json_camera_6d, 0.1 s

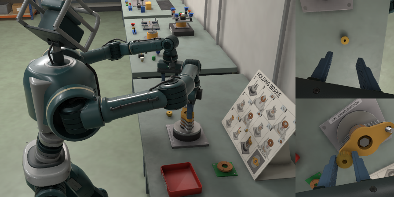R 176 63 1490, 2 89 46, 25 -45 86, 29. L 104 -61 1682, 2 89 46, -98 -7 17, 47. Base. Camera 883, -1 -89 -46
{"right": {"position": [0.176, 0.063, 1.490], "rotation": [-0.968, -0.098, 0.232, 0.251, -0.449, 0.858], "gripper": 0.029}, "left": {"position": [0.104, -0.061, 1.682], "rotation": [-0.188, 0.457, -0.869, -0.982, -0.073, 0.175], "gripper": 0.047}, "base": [0.000, 0.000, 0.000]}

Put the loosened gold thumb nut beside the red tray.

{"right": {"position": [0.175, 0.062, 1.490], "rotation": [-0.975, 0.120, -0.190, -0.223, -0.442, 0.869], "gripper": 0.000}, "left": {"position": [0.104, -0.061, 1.682], "rotation": [-0.188, 0.458, -0.869, -0.982, -0.071, 0.175], "gripper": 0.047}, "base": [0.000, 0.000, 0.000]}
